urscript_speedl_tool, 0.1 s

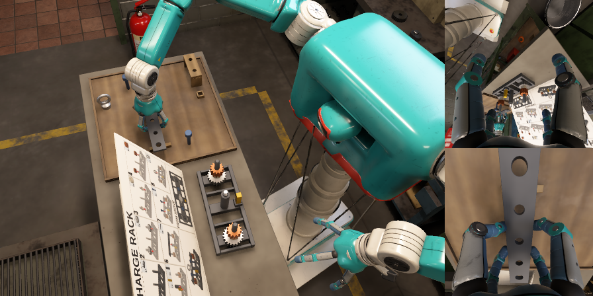R -191 943 688, 0 100 0, 89 0 -46, 52, tips 0 -32 122, 34 0 123, 0 34 122, -32 0 122. L 262 816 235, -34 92 20, 20 28 -94, 126, tips 0 73 123, 73 0 123, 0 -73 123, -73 0 123. Camera 1005, 3 85 53, 100 -3 0

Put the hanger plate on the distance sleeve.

speedl(in_tool([-0.007, 0.020, -0.108, 0.00, 0.00, 0.00]), a=5) # right
rq_move(179) # right
set_thumb([0.000, 0.000, 0.000]) # right
set_index([0.000, 0.000, 0.000]) # right
set_middle([0.000, 0.000, 0.000]) # right
set_ring([0.000, 0.000, 0.000]) # right
speedl(in_tool([0.000, 0.000, 0.000, 0.00, 0.00, 0.00]), a=5) # left
rq_move(0) # left
set_thumb([0.000, 0.000, 0.000]) # left
set_index([0.000, 0.000, 0.000]) # left
set_middle([0.000, 0.000, 0.000]) # left
set_ring([0.000, 0.000, 0.000]) # left
